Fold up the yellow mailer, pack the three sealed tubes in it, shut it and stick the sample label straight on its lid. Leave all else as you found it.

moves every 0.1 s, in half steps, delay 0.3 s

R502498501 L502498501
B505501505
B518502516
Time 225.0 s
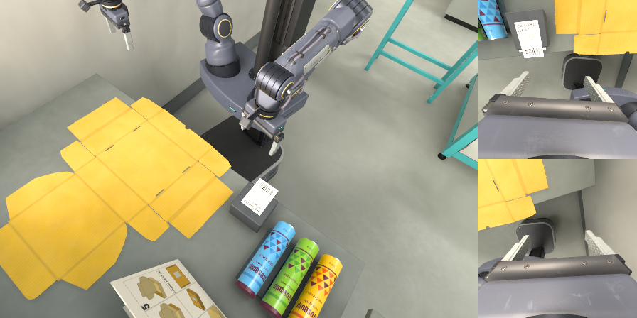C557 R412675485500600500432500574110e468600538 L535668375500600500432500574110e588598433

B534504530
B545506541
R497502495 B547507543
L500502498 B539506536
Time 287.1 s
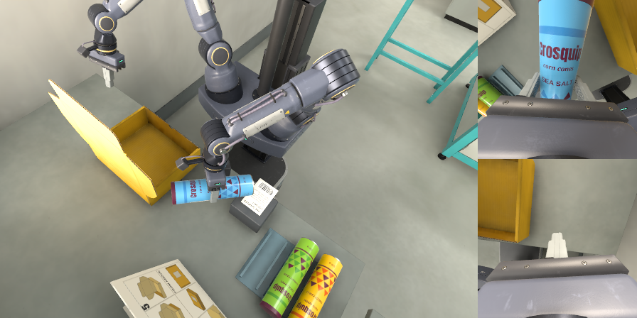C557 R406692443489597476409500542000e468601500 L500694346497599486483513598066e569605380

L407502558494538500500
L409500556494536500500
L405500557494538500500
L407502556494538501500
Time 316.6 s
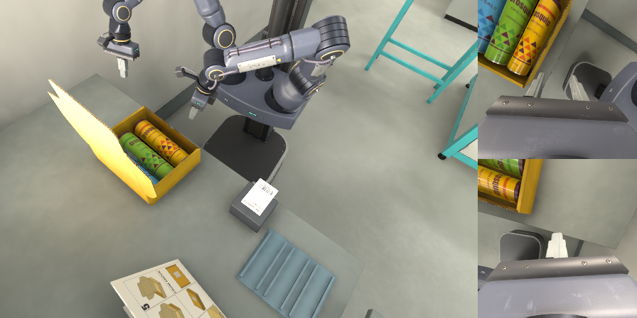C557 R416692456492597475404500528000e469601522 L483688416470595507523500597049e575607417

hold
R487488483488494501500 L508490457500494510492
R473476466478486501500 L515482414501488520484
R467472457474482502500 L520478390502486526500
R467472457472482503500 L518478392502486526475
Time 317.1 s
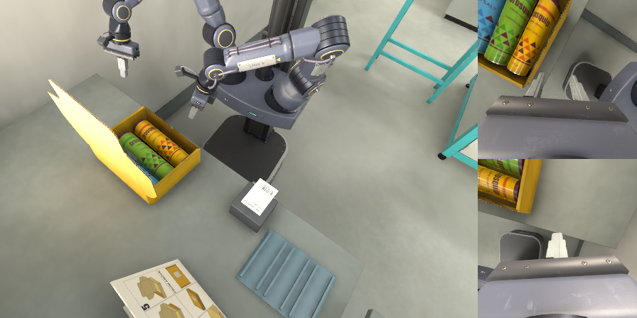C557 R416692457492597475404500528000e469601522 L483688417470595507523500597049e575607418

R465472457472484503500 L516478393500484527500
R465470457470484503500 L516478393500484527480
R467470457470484503500 L515478393500486527500
R464470453470484503500 L514478389500486527492
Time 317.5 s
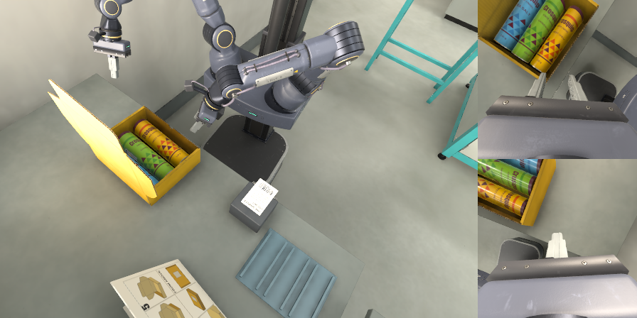C557 R409687449495591458401503517000e466602521 L486684397455589505514501599037e585608414

R463470450472484503500 L506478391500486527500
R461470444472484503500 L499476391501486529500
R460472438472486503500 L490478393500488527500
R456472431469488501500 L479478392501488529491
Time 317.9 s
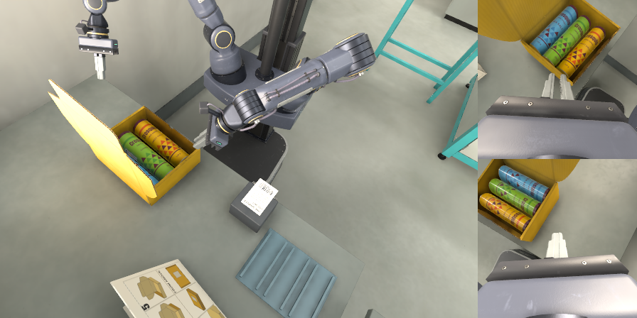C557 R401681439499580440400503505000e459605520 L489680374438579500503502600008e592612408

R453476421469492501500 L461480401500492527500
R451478413471494501500 L446480406499494527500
R451480405475496498500 L429482415498496525500
R452484401477498498500 L419486425498498523500
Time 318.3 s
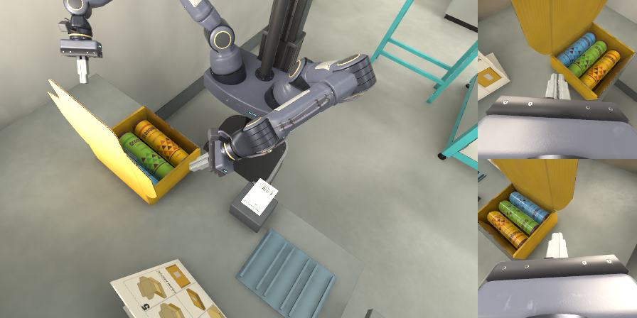C557 R392675426506566425400501493000e448613516 L487675350424565494493501600000e594622398

R453486403477500500500 L413486433497500521500
R458488407479502499500 L419486440497500521500
R475490440487502499500 L448490464
hold
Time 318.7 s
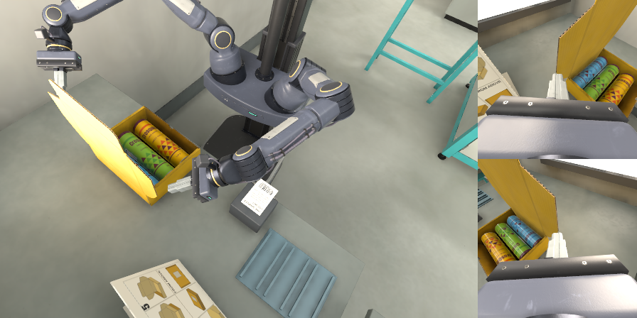C557 R382672406509551414401501490000e436626506 L473672332414551492490500600000e583637387

L501494504499498502500
hold
R502500500
hold
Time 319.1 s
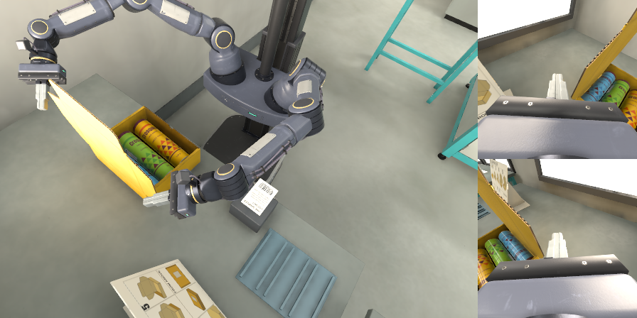C557 R375670393509542410401500490000e430637496 L461670323410543492491500600000e568648385

hold
hold
R504496501 L503498503
hold
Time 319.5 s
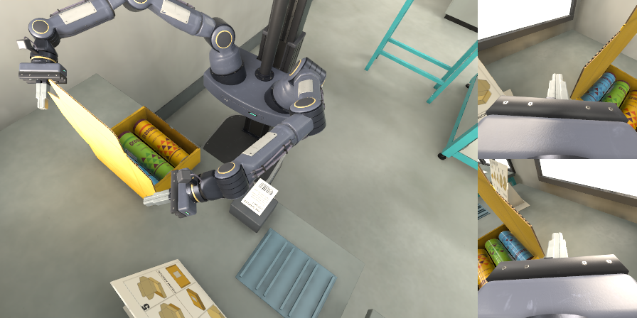C557 R376670393509542410400500490000e431637496 L461670323410542491490500599000e569648385

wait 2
R521498503 L501498522
R539498509 L500496541
R548496519 L509494551
R544496526 L518496547
R544498528 L520500548
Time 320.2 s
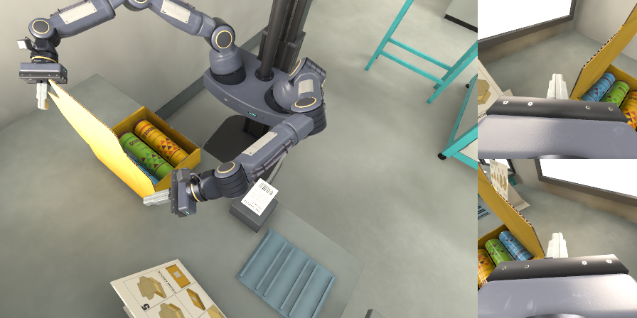C557 R377670393509543410400500490000e431635497 L461671325410542491490500600000e570647385

R549496525 L516498554
R556494517 L506496558502502500500
R562494507 L497496563
R566496500 L489496565
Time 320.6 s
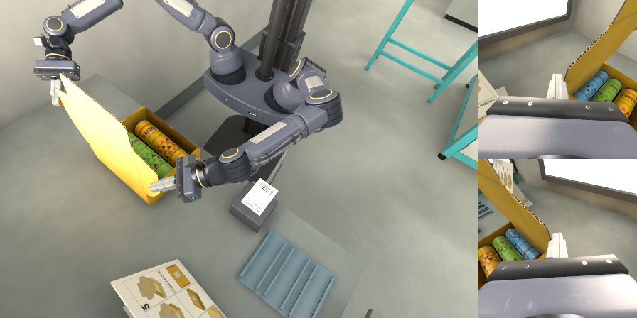C557 R385670398508543410400500491000e435627505 L464670334410542490489501599000e580640386

R569498495 L484500568
R573502494 L480504569
R572510499 L486512567
R562522517 L507524562
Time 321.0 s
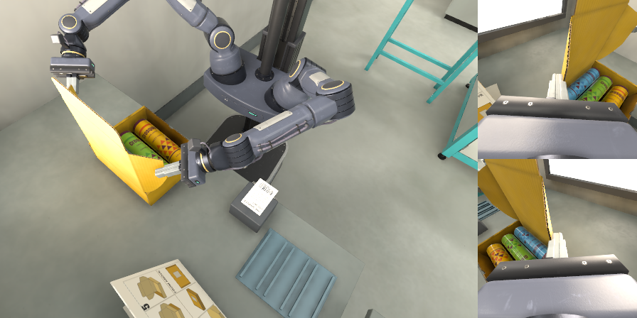C557 R396670401508543410400500491000e440621511 L465670345410542490489500599000e585634389

R552534534 L525536558
R543542541 L535544551
R539548540 L534548545
R536554538 L531556542
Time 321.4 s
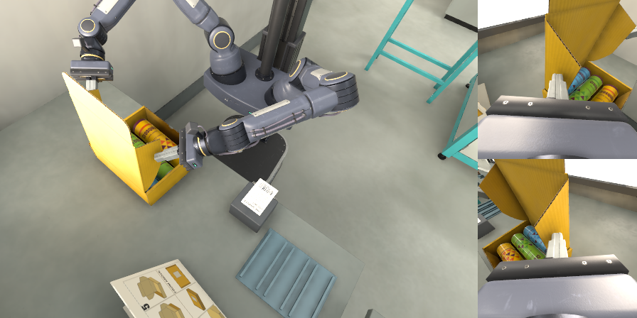C557 R409672402508542410400500491000e444617516 L463672358410542490489500599000e587629392

R531558533 L526558537
R528564528 L524564531
R522566523 L519566526
R519568520 L516570523
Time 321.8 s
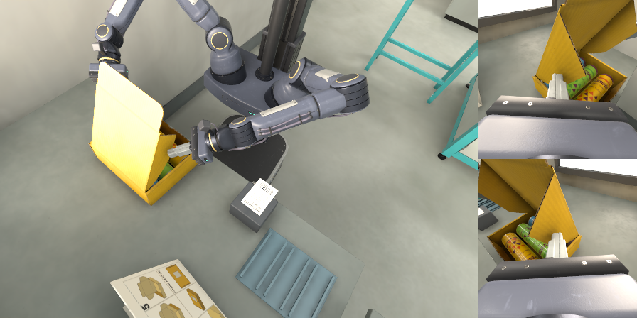C557 R417682411508542410400500491000e445617523 L470682368410542490490500599000e594631392

R514564515 L511564518
R510540508 L507542511
R505516503
hold
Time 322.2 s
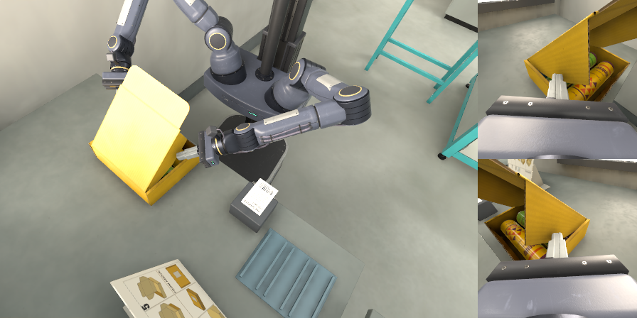C557 R421696416509542410400500490000e439624528 L475696373410542491490500599000e598638387

hold
R491486515 L519480493516502496500
R481474530 L536462487531502492510
R479468532502498501500 L540454488537502491507
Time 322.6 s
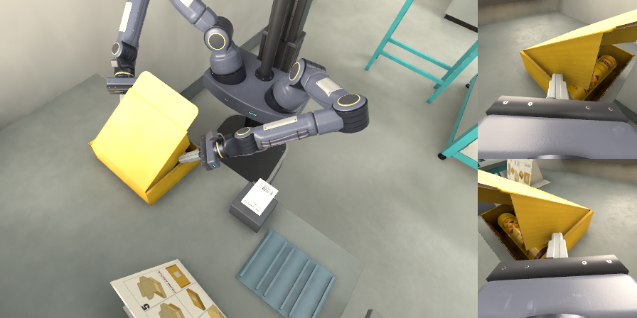C557 R422701418509542410400500490000e436628529 L475701374410542491490500599000e599642385

R480472526504498501500 L533460492537502491500
R487476516507498502500 L521468495537502491500
R492478510511498503500 L516470498537502491500
R495478505513496503500 L511472503537502491504
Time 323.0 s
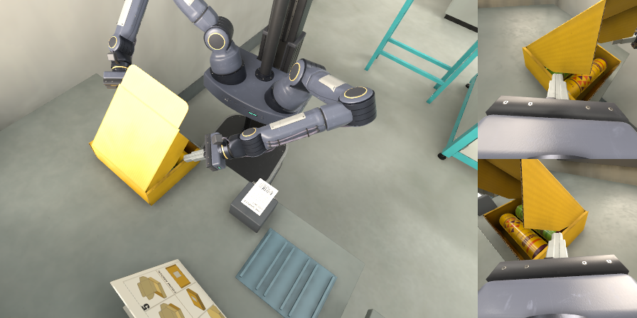C557 R419697422509543410401500490000e440623530 L481695372412547500491483598000e603637389

R497480503513496503500 L508476506537502491505
R499480502513496503500 L506476507537502491500
R499480502513496503500 L506476507537502491500
R500480502514496505500 L504476507537502491500
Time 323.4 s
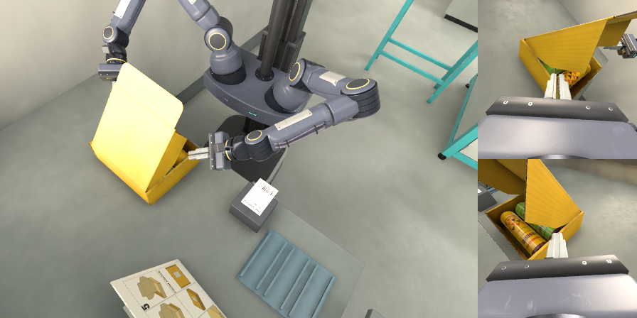C557 R417693424510549414401499488000e446617527 L484689372415551514490458590004e602633391

R500482500516496504500 L504476507537502491504
R500482500516496504500 L504476507537502491500
R500480500516496504500 L504476507537502491500
R502480500515496502500 L502478508535502491500
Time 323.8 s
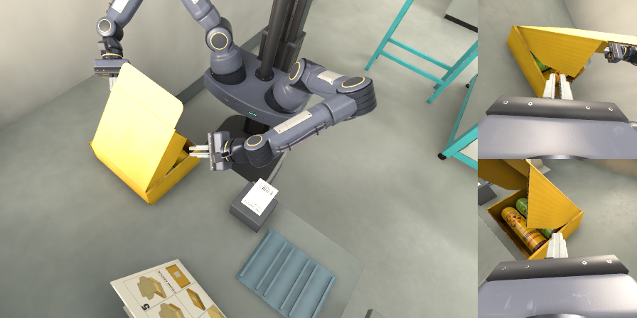C557 R416689424511558419401498485000e450612524 L485684373419551529487436576008e599632391

R502480500515496502500 L500476508537502491503
R500482498516494504500 L500476508537502491500
R501482498516494504500 L500474508537502491500
R502482500516496504500 L502476508537502491500
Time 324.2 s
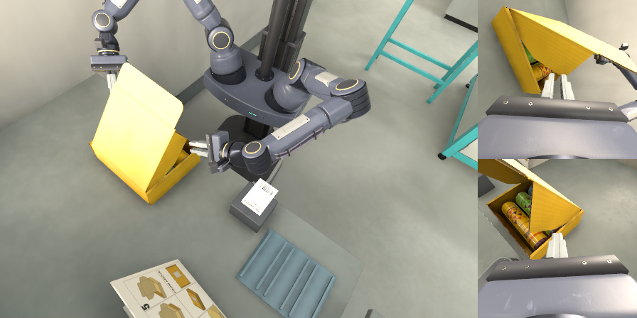C557 R416685424512567427402497481000e453609521 L485679374423547544483419556012e595633390

R502482500516496504500 L502476508537502491503
R501480498517496504500 L500476508537502491500
R501482498517496504500 L500476508537502491500
R501480498516496504500 L500474508537502491500
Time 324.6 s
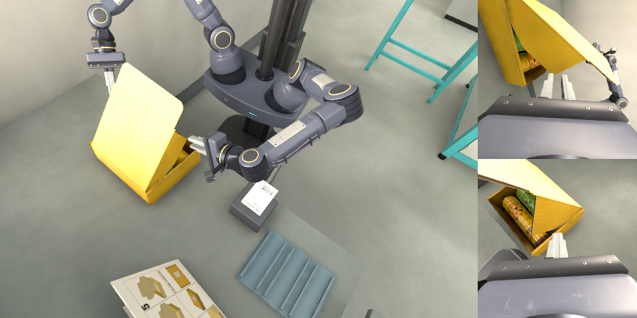C557 R416682424513575435403497478000e455608518 L485675376427539556477408533015e591636388

R501480498516494504500 L500474506537502493503
R502480500516494504500 L500474506537502493500
R502482500517496504500 L500474506539502490500
R502480500517496504500 L500474508537502491500
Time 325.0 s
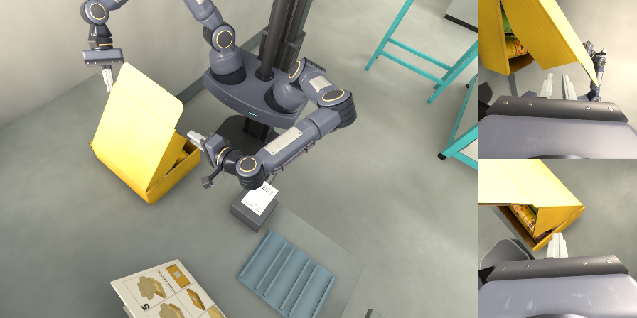C557 R416678423512583445403497474000e455608515 L485670377430527566471405508018e587640386

R501480498516496504500 L500474506537502491504
R501480498516496504500 L500474506537502491500
R501482498516496504500 L499474504537502491500
R500480500516494504500 L499472504537502493500
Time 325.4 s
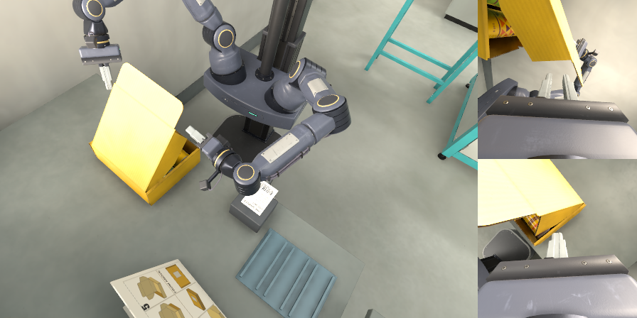C557 R416674422511589456404498471000e455608511 L485665378432512573464408482021e585644384

R500480500516494504500 L499474504537502493503
R501480498517496504500 L499474504537502491500
R501480498515496502500 L501474504533502492500
R502488500509498502500 L500482502521500495500
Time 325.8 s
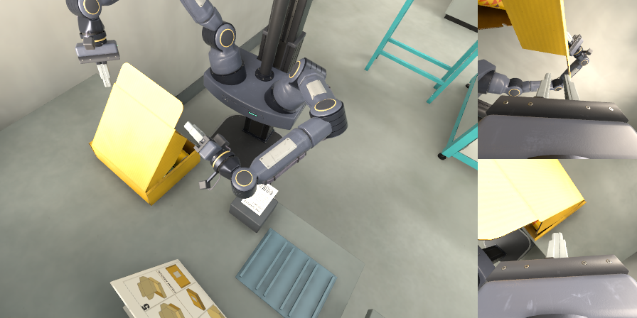C557 R416670422510594467406498467000e454609506 L484659379434497575458419459025e584647383

L500494502508500498500
L502498501502500500500
R500498502
hold
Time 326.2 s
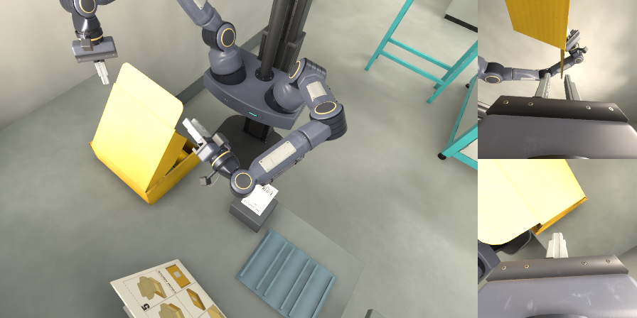C557 R415667421509597477406500465000e453610501 L484655379434484573453433443028e584648382

hold
L481488507503500497500
L463478516507502494496
L458480529
L465488533
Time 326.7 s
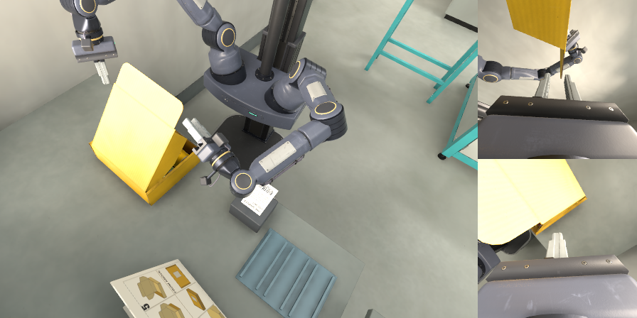C557 R415667421509597477406500465000e454610501 L484655379434483573453433442028e584648382

L481492523
hold
hold
R502498501 L502500501500500500476
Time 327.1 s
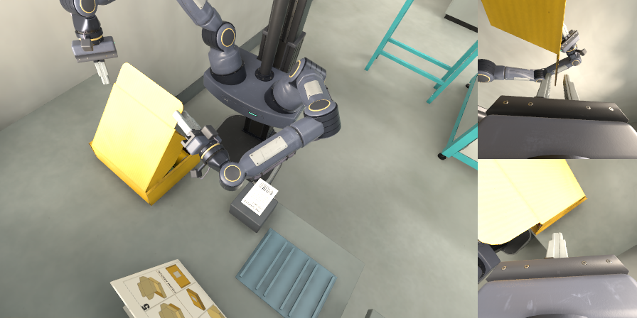C557 R415667421509597477406500465000e454610501 L476651384434483573450436441024e579647383

hold
hold
L502498501
hold
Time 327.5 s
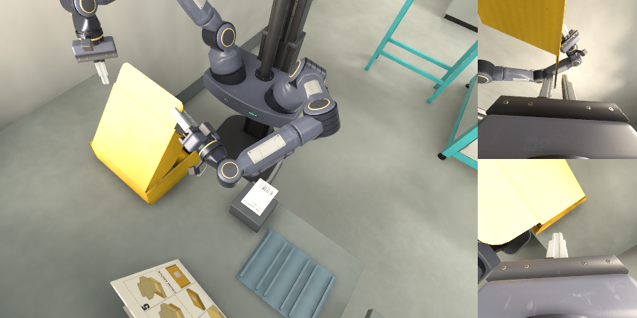C557 R415667421509597477406500465000e454610501 L475651385434483573451436441010e579647383

hold
L506504507488500509500
L509512510476500520500
L511516512471500524500
L511518512469500526500
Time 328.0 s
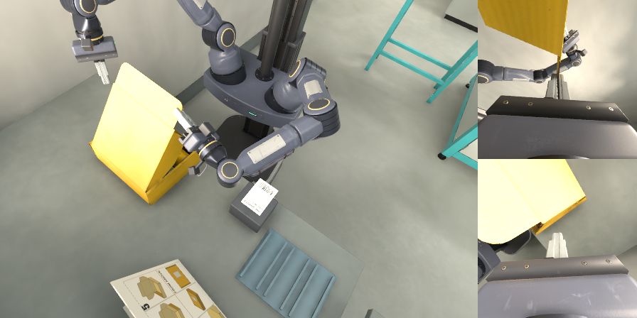C557 R416667421509597477406500465000e454610501 L475651385434483573451436441002e579647383

L511520510469500526500
L511520510469500526500
L509524510468500527500
L509526512468500527500
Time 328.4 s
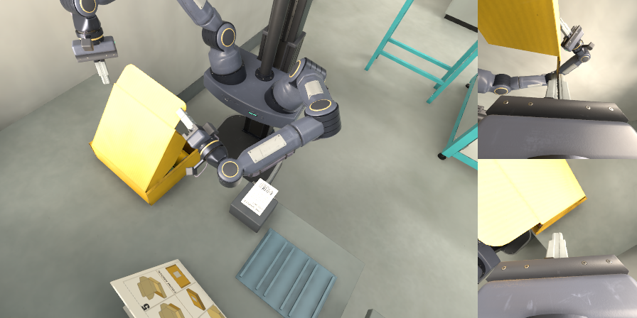C557 R416667421509597477406500465000e454610501 L477654387437487576464418456002e580647383

L509528512469500526500
L511528512469498526500e513510495
R502498501 L511528512469498526500e515512494
R504498501 L511530512468498527500e515512494
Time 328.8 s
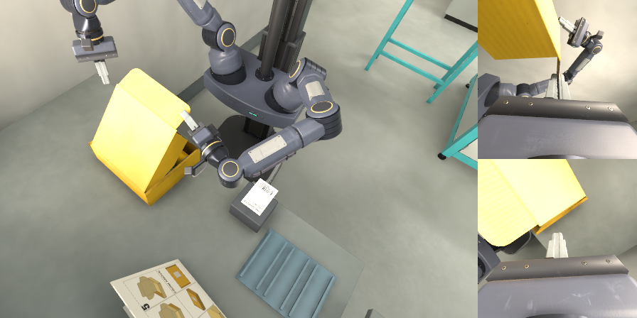C557 R416667421509597477406500465000e454610501 L479659389439493579480405476002e581649382

R506500499 L509530512469500526500
R507500496 L509530510469500526500
R511500495 L509532510469500526500
R515500494 L508530508469500526500
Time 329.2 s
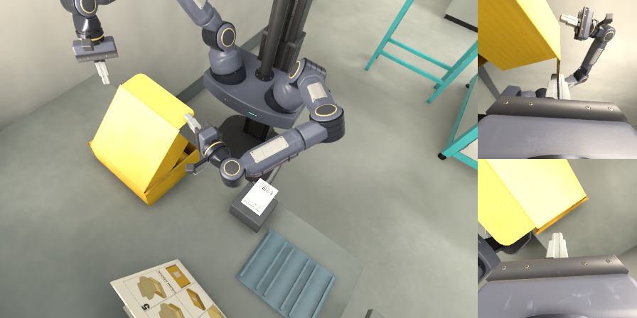C557 R416667421509597477406500465000e454610501 L481666392440499580497400497002e584650382

R520502491 L508532506469500526500
R522502490502500500500 L506530507469500526500
R526502487 L505530505469500526500
R527502485 L505530503469500526500
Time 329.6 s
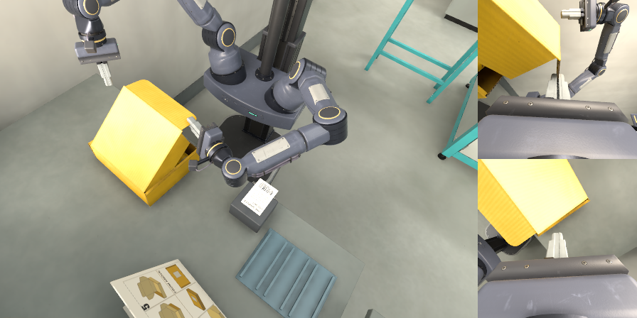C557 R418667420509597477406500465000e454610501 L482672394439505579515403518002e587652381

R529504484 L503530503469500526500
R533504483 L503530503469500526500
R533506483 L502528501469500526500
R535506483 L500526500469500526500
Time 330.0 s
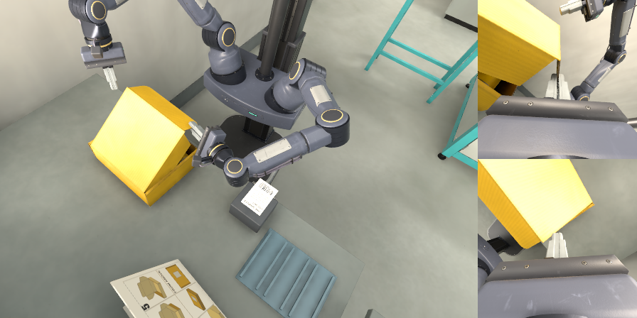C557 R423668417509597478406500465000e455609499 L483679395438511577532413538002e589654380

R537508483 L500522498469500526500
R539508482 L500522498469500526500
R539510482 L499522496469500526500
R541512482 L499522496469500526500
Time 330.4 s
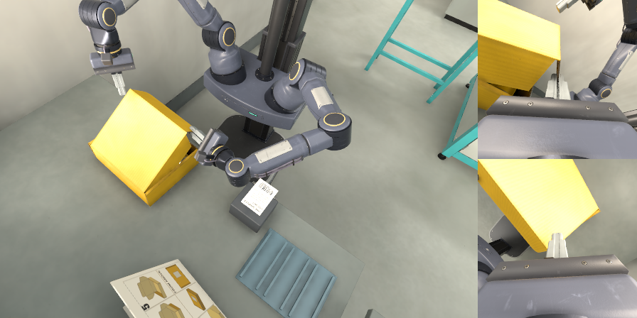C557 R430670413509597478406500465000e456609498 L483685394435517574546431556002e591656380

R542516485 L497522497469500526500
R540520488 L497522497469500526500
R539524492 L497524497469500526500
R534528498 L500526498471500526500
